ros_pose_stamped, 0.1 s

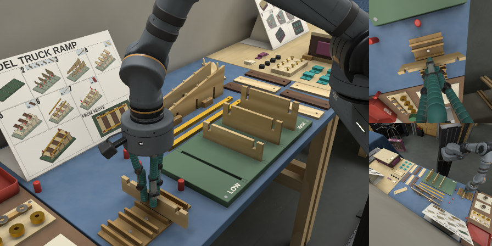R 555 80 37, 0 0 -100, -99 17 0, 15. Base. Camera 487 691 572, -1 -87 -50, -100 1 0
pose: {position: {x: 0.5548, y: 0.0800, z: 0.0370}, orientation: {x: -0.645, y: 0.764, z: -0.001, w: 0.002}}
gripper: {position: 0.0149}
base: {forward: 0.0000, left: 0.0000, turn_left: 0.000}

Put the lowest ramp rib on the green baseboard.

pose: {position: {x: 0.5548, y: 0.0801, z: 0.0576}, orientation: {x: -0.645, y: 0.764, z: 0.000, w: 0.001}}
gripper: {position: 0.0000}
base: {forward: -0.0001, left: -0.0002, turn_left: 0.000}
